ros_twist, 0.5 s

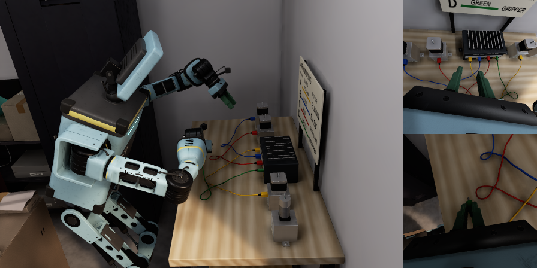R 401 173 50, 4 59 -80, 100 -6 0, 12. L 542 247 270, 60 -14 -79, -21 -98 1, 34. Base. Camera 642 -1242 938, -15 87 -48, 99 12 -8

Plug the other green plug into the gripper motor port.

right_twist: {linear: {x: 0.120, y: -0.241, z: 0.046}, angular: {x: 0.01, y: 0.01, z: -0.74}}
right_gripper: {position: 0.000}
left_twist: {linear: {x: 0.000, y: 0.000, z: 0.000}, angular: {x: 0.00, y: 0.00, z: 0.00}}
left_gripper: {position: 0.034}
cmd_vel: {linear: {x: 0.000, y: 0.000}, angular: {z: 0.000}}
